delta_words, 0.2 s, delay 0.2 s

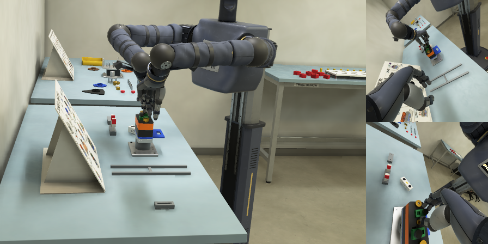R -102 481 1895, 0 100 0, 36 0 93, 21, tips 15 28 124, 24 65 125, 6 65 126, -10 40 66, -21 39 60. L -59 403 1537, 0 100 0, 30 0 -96, 26, tips 14 -26 124, 24 -67 125, 6 -67 125, -10 -40 66, -22 -39 60. Base. Camera 1490, 2 27 96, 100 -8 0

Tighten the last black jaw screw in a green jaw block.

R right 0 tipaway 0 close 7t500505500i500495500m500494500r500500500l500500500 L right 0 open 1t500500500i500500500m500500500r500500500l500500500 B500500500
